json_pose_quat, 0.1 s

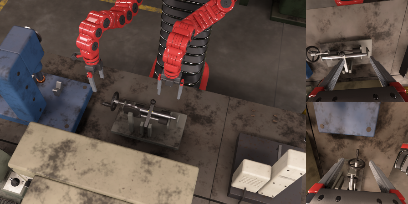R 676 -279 1024, 16 12 -98, -99 2 -16, 80. L 665 60 1057, 14 0 -99, 0 100 0, 80. Camera 1424 193 2312, -48 -13 -87, -28 96 1
{"right": {"position": [0.676, -0.279, 1.024], "rotation": [0.099, -0.699, 0.708, -0.014], "gripper": 0.080}, "left": {"position": [0.665, 0.060, 1.057], "rotation": [0.072, -0.001, 0.997, 0.001], "gripper": 0.080}}

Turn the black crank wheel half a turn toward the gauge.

{"right": {"position": [0.676, -0.281, 1.029], "rotation": [0.097, -0.700, 0.707, -0.011]}, "left": {"position": [0.665, 0.061, 1.057]}}
